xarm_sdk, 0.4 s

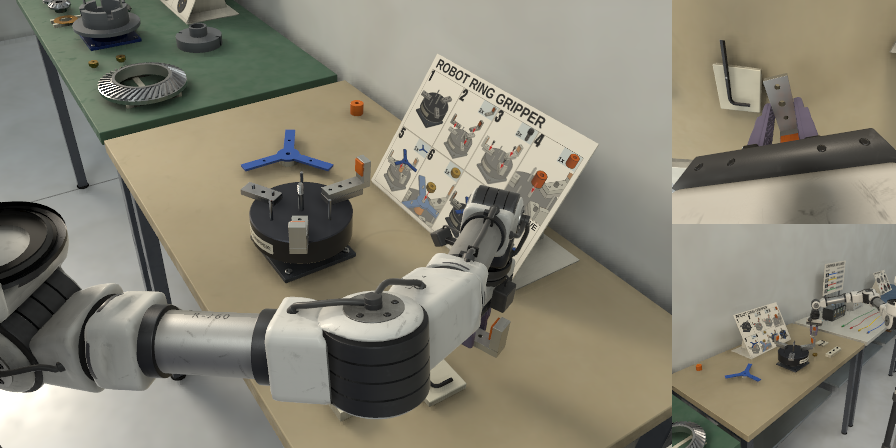R 810 -68 65, 1 0 -100, 93 36 1, 28. Base. Camera 276 -556 796, 41 68 -61, 86 -51 1
arm.set_servo_cartesian([809.6, -67.9, 64.8, 179.5, 0.5, 111.0])
arm.set_gripper_position(214)
base.move(0.0, 0.0, 0.0)

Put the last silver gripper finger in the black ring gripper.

arm.set_servo_cartesian([801.0, -39.1, 81.9, 179.5, 0.4, 122.6])
arm.set_gripper_position(0)
base.move(0.1, -0.1, 0.0)
